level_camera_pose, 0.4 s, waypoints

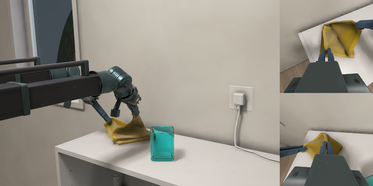R -27 301 1184, 19 63 75, 85 29 -45, 3. L -139 345 1247, 54 82 20, 47 -10 -88, 7. Camera 1362, -1 19 98, 100 3 0
R493575546519563575585529455003 L465586562554582520547490412007

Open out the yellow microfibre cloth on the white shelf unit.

R499566539536548580591501459000 L464568567572552547555500416000
